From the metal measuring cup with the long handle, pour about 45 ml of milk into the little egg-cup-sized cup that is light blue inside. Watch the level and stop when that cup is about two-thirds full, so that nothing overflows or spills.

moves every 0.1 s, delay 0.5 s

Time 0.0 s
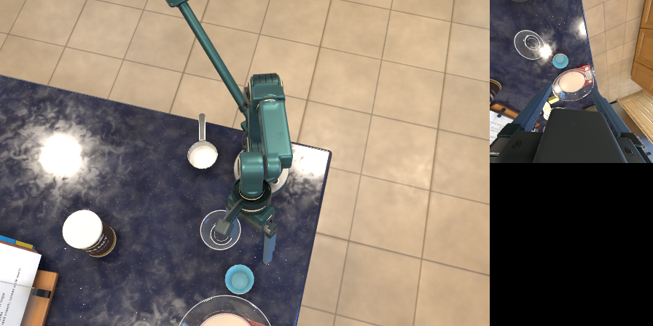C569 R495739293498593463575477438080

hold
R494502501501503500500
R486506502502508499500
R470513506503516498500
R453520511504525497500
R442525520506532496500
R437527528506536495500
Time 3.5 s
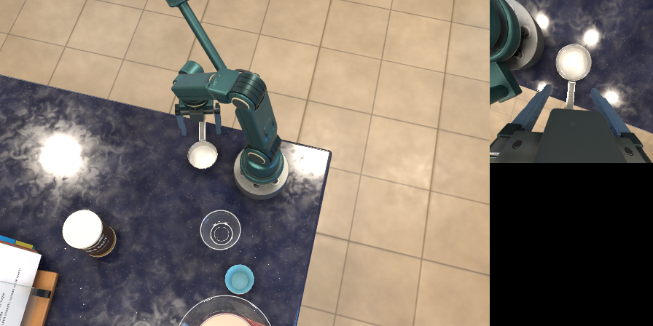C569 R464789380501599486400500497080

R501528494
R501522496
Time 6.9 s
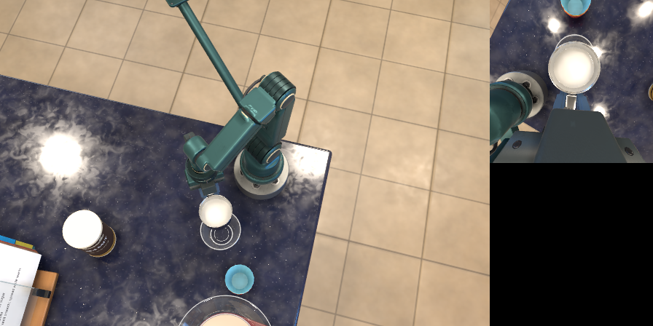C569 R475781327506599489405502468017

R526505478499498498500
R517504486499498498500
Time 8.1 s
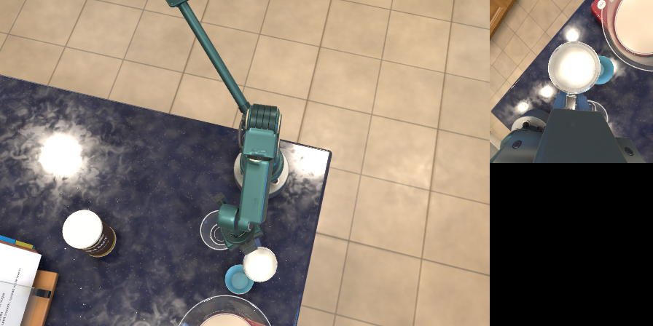C569 R497784301519598492411514457017

R498503500505500490500
R498507500506500487500
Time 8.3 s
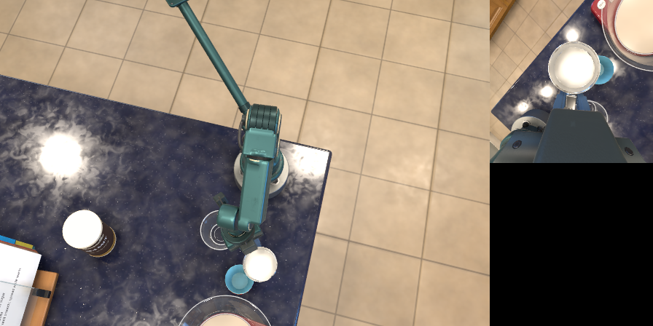C569 R497784301519598492411514457017

R497510500506500486500
R497509499507500486500
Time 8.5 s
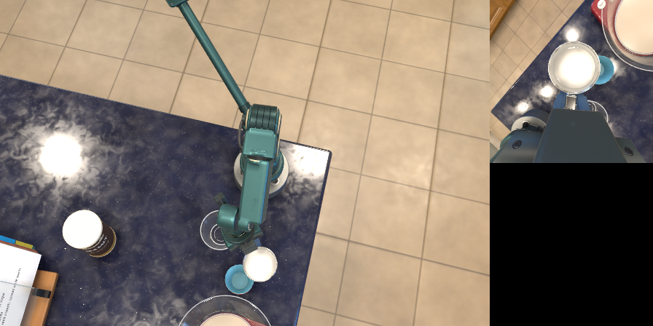C569 R497784301520598493411515457017

R496506499506500486500
R497502499505500488500
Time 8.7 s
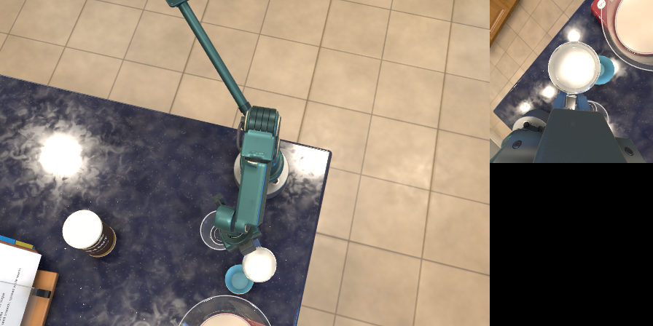C569 R497785301524597495411519458017

R497500499504500491500
R498498499503500493500
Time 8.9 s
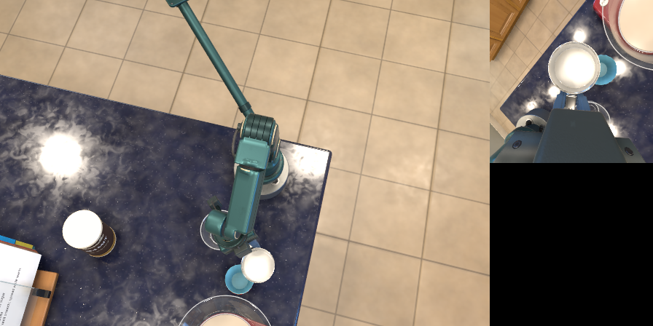C569 R497786301532595499414529459017

R498498499503500495500
R499499499502500495500
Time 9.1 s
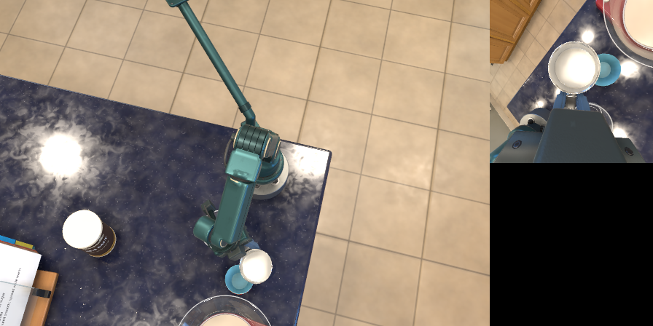C569 R496788301540592503416538460017

R499499499502500496500
R499499499502500496500
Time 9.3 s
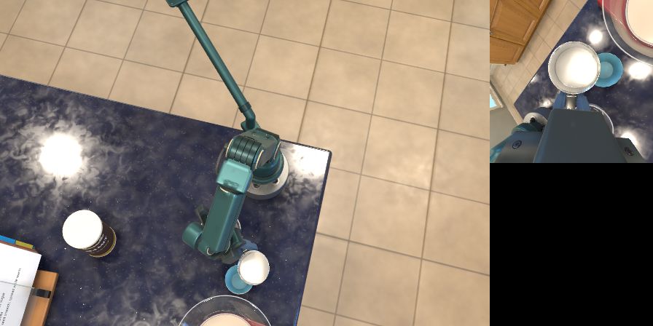C569 R496788300547588505420545461017

R499499499502500496500
R499499500502500496500
